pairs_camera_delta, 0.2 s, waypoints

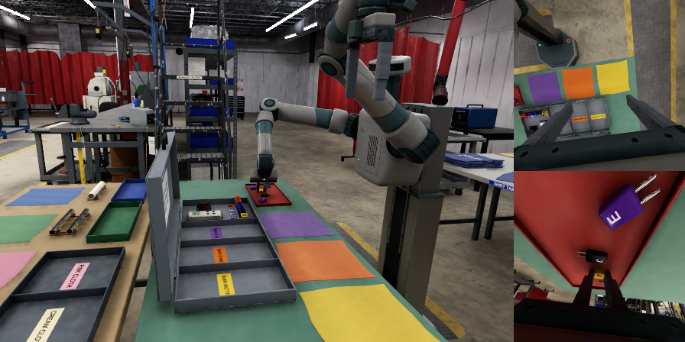R 23 97 1748, -6 51 86, -100 0 -7, 24. L 252 -183 800, -2 97 24, 19 25 -95, 128. Base. Camera 537, 2 -97 -24

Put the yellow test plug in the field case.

R: position x=+0 y=-23 z=-6 rotation rx=-1.6 ry=+1.1 rz=+1.8 grip=-5 | L: position x=+0 y=+0 z=+0 | base forward=+0 left=+0 turn_left=+0.0
